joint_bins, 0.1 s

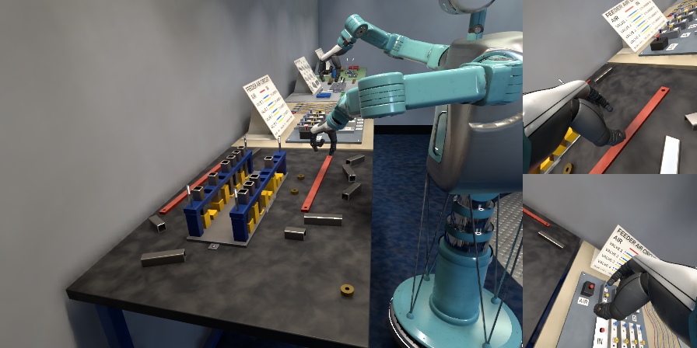R joints 109 58 -76 112 -112 98 -112, 516 -300 293, 0 0 -100, 94 -35 0, 28, tips 15 17 124, 15 76 125, 6 44 74. L joints 100 36 -108 114 -135 47 -98, 500 42 97, 0 -24 -97, -93 36 -9, 28, tips 15 -17 124, 15 -76 125, 7 -44 74. Torso joints 299. Base. Camera 350 1167 502, 30 -87 -39, -95 -29 -8

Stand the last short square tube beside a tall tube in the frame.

128 128 128 128 128 128 128 75 128 128 128 128 128 128 128 128 128 124 128 128 125 137 114 121 75 128 128 128 128 128 128 128 128 128 128 128 128 128
